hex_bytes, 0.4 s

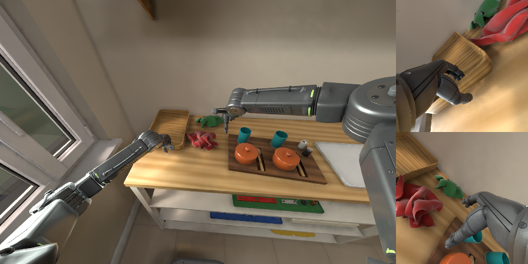R 131 398 495, 0 100 0, 6 0 100, 81, tips 12 -11 103, 20 89 104, 5 89 105, -8 34 55, -17 33 50. L -163 536 470, 1 99 10, -7 10 -99, 35, tips 13 -16 105, 20 -63 106, 5 -63 106, -9 -33 56, -18 -33 50. Base. Head 4 42. Camera 1420, 0 67 74, 100 0 0

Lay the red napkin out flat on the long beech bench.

8008008008008008000008008008008008008008008008008008008008008008007ED7F7801800800800913800800800800800800800800800800800800800800800800800800800800
